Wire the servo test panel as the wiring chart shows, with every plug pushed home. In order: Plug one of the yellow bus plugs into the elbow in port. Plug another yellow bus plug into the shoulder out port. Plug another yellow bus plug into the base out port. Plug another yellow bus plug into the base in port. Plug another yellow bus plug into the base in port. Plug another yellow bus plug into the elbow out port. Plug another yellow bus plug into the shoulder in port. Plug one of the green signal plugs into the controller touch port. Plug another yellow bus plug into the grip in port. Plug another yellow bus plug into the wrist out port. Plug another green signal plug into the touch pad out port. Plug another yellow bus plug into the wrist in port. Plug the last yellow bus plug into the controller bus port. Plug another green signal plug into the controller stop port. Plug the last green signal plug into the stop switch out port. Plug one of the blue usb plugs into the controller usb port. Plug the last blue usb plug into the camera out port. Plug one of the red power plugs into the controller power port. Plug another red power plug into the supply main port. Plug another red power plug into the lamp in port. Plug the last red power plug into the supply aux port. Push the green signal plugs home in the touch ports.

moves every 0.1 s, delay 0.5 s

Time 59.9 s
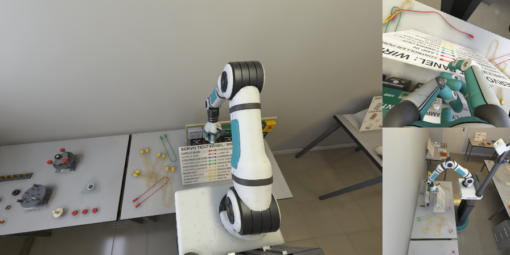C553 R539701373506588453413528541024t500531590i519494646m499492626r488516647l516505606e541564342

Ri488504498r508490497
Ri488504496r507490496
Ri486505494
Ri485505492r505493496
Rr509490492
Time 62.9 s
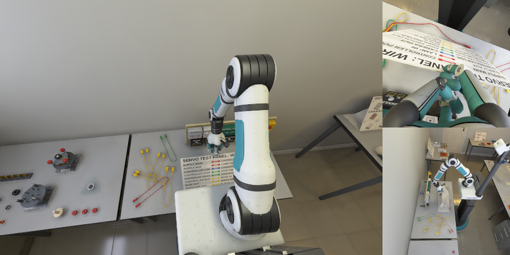C553 R542701354506588454413527541014t500531589i507495646m499492626r496503644l516505606e542555336

hold
hold
Ri510497500r494508500
Ri506499500r495508502
R501499499i503501500r497506502
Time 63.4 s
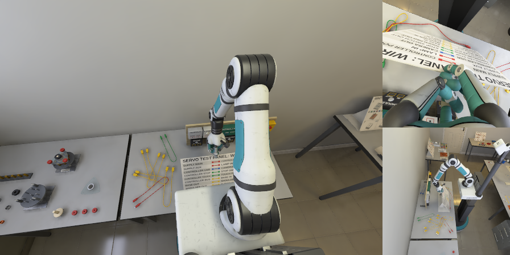C553 R542701354506588454413527541014t500532590i507495646m499492626r496503644l516505606e542555336

hold
Rr500501501
hold
hold
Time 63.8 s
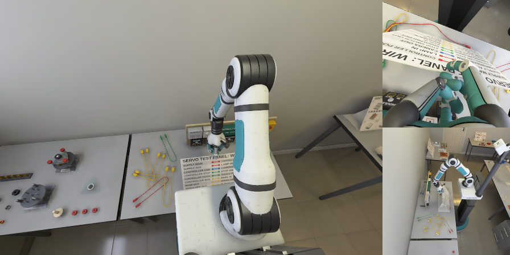C553 R542701354506588454413527541020t500531589i517492646m499492626r491511644l516505606e542555336

R498490504
R493483508499501499500
R478486507496508499500
R462493505493516498500
R452497506493522496500
R448499508494523494500
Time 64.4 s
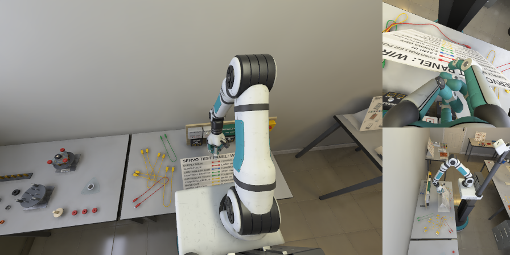C553 R542701354506588454413527541025t500532590i520493646m499492625r488517646l516505606e542555336

R447506508498519492500
R447514507502513491500
R446519502505505491500
R447520496507498492500
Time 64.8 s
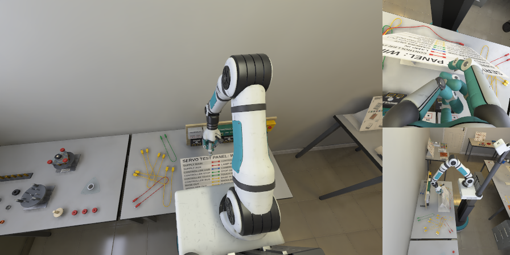C553 R532696357502586448419532550025t500532589i520493646m499492626r488517646l516505606e538556336

R451522486508491493500
R456522478507486493500
R460521477509480493500
R462518482512475494500
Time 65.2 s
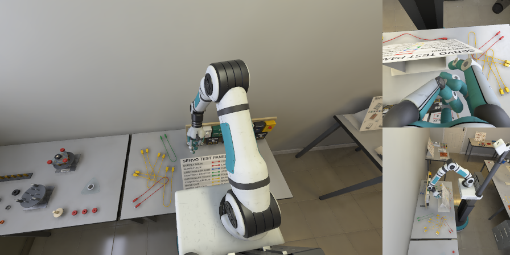C553 R508699361497584446440542568025t500532590i520493646m499492625r488517646l516505606e527562338

R462514487513472495500
R462512491514470497500
R461512493514469499500
R461512492513468500500
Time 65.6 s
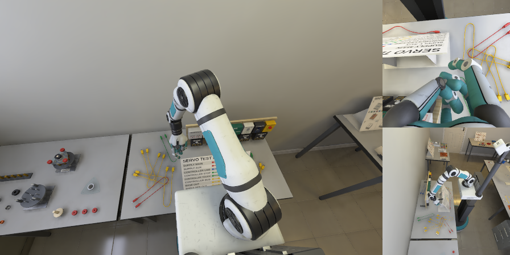C553 R487708356514588455438543565025t500531589i520493646m499492626r488517646l516505606e509568335

R463514492512468500500
R464515493511467500500
R467518494510467500500
R470521494509466500500
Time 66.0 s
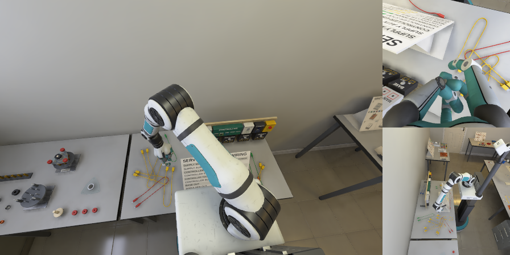C553 R471716351535592483418538543025t500532590i520493646m499492625r488517646l516505606e491572323

R475525495508466500500
R480527496506467500500
R486528497504470499500
R491527498503473499500
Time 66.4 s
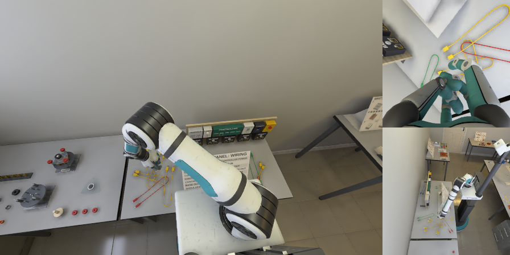C553 R454722349535592517406535505025t500531589i520493646m499492626r488517646l516505606e479578311

R495524498501479499500
R498520499500485500500
R500511500500492500500
hold
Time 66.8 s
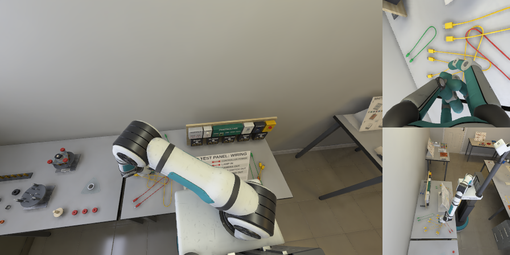C553 R441733348520588542415537463025t500532589i520493646m499492625r488517646l516505606e471586304

hold
hold
hold
hold
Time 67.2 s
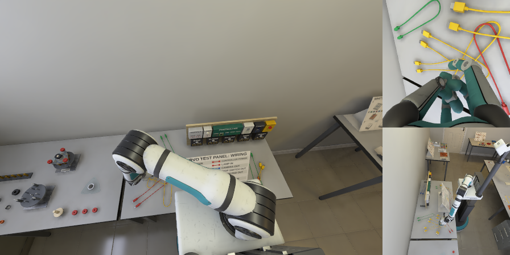C553 R437744347507587548432540438025t500531589i520493646m499492626r488517646l516505606e468594303

hold
R502499500
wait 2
R501498500
hold
R502499499
R509498499500498500500
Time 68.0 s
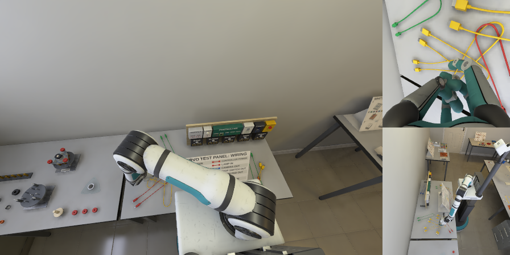C553 R437745348506587548434540437025t500531589i520493646m499492625r488517646l516505606e468595304

R518497500500495500500
R530496502499492499500
R541496502498490498500
R549496503498489497500
R553499504497490497500
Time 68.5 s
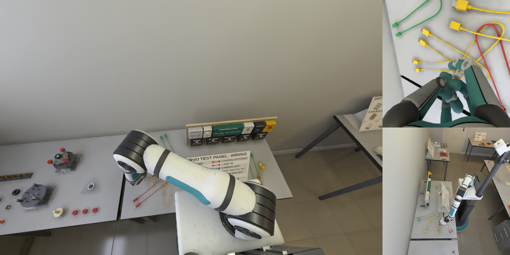C553 R437745348506587548434540437025t500532589i520493646m499492625r488517646l516505606e468595304

R548506504498497499500
R539512504500505501500
R523514502503510503500
R509513501504512504500
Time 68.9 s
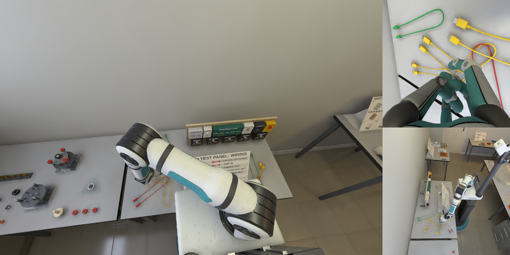C553 R449744349502588547442540429025t500532590i520493646m499492625r488517646l516505605e471590308

R502507500503509503500
hold
hold
R501499499
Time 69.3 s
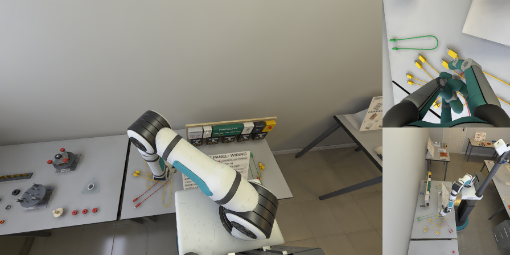C553 R469746350501589545446538425025t500532589i520493646m499492625r488517646l516505606e476589317

hold
hold
hold
hold
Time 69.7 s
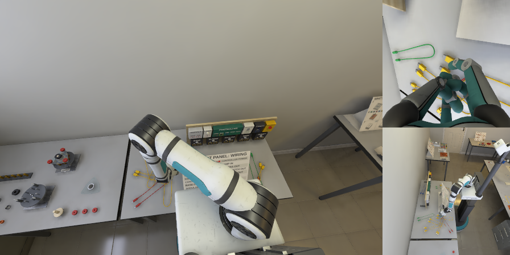C553 R471750351504588548435539434025t500532590i520493646m499492625r488517646l516505605e475593317

R503506503
R504514506
R505521506
R504523505
R503520503
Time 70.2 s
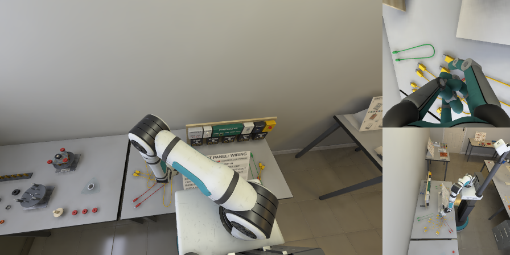C553 R471750351504588548436539434025t500532589i520493646m499492625r488517646l516505606e475593317

R501513501500500500500
R501506499
hold
hold
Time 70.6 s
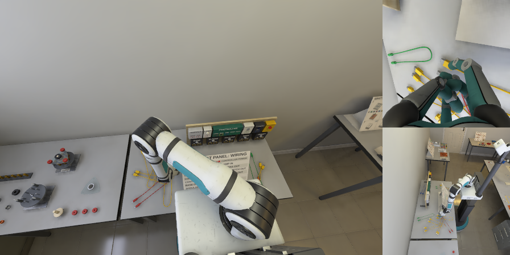C553 R472757353504588548436539434025t500532590i520493646m499492625r488517646l516505605e475599319

R501499500
hold
hold
hold
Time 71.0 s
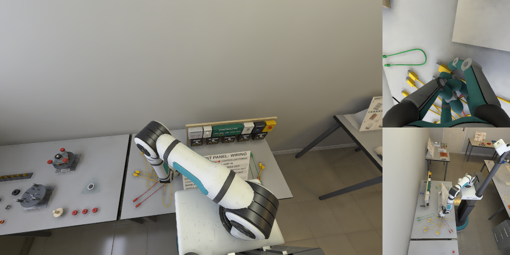C553 R473763354504588548436539434025t500532589i520493646m499492625r488517646l516505606e475606321

hold
hold
hold
R501498499500499500500
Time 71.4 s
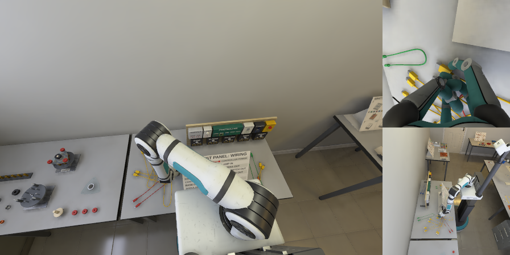C553 R472763354504588548436539434025t500532590i520493646m499492625r488517646l516505605e475606321

hold
hold
hold
hold
hold
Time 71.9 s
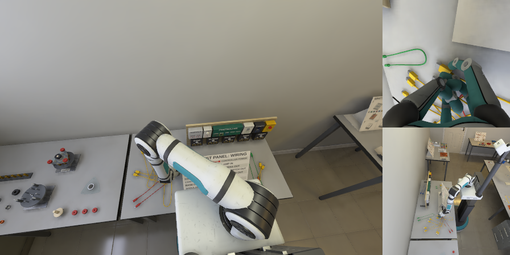C553 R472762354504588548436539434025t500532589i520493646m499492625r488517646l516505606e475606321

Ri488504497r507490498
Ri484506492r510487493
Ri483506492r510486492
Ri482507488r513484487
Ri482508487
Ri484509488r514487488
hold
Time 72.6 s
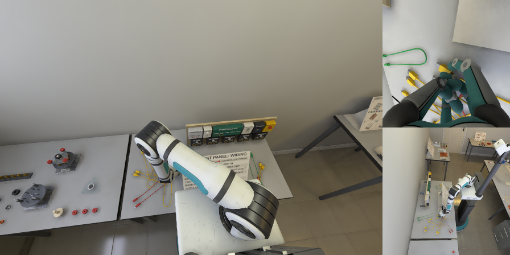C553 R472762354504588548436539434022t500531589i515495646m499492625r490513646l516505606e475605321

Rr515488488
Ri485510489
hold
hold
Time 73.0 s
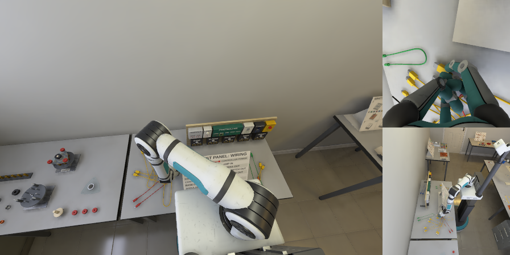C553 R472762354504588548436539433021t500532589i511493644m499492625r489509645l516505606e475605321

hold
R501490500499499498500
R502479500498498496500
R503471500496495493500
R505466502493492490500
R506462505491491490500
R507460508491492492500
